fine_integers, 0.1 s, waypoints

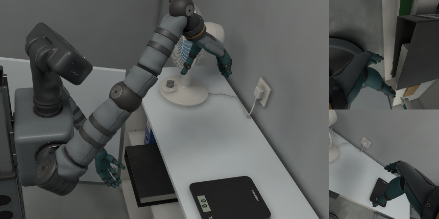R 483 -33 736, 0 0 -100, 100 0 0, 96, tips 15 -12 123, 21 106 124, 4 106 125, -13 107 122, -28 104 102. L 334 205 54, 59 -79 -18, 7 -18 98, 96, tips 15 12 123, 21 -106 124, 4 -106 125, -13 -107 122, -28 -104 102. Camera 35 -902 1340, 29 73 -62, 95 -27 13
48319,-3294,73569,-22215,-22211,52,9600,1493,-1193,12310,2112,10563,12425,394,10616,12531,-1256,10666,12163,-2816,10434,10224,33360,20512,5426,17029,5198,5076,9600,1505,1200,12308,2110,-10566,12423,400,-10620,12530,-1255,-10690,12154,-2815,-10437,10222

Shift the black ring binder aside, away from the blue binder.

48352,-3292,73574,-22227,-22207,21,9600,1493,-1193,12310,2112,10562,12425,394,10616,12531,-1256,10666,12164,-2816,10434,10224,33716,22551,4170,16005,7174,6729,9600,1502,1199,12309,2111,-10566,12424,400,-10620,12530,-1256,-10691,12154,-2816,-10436,10223
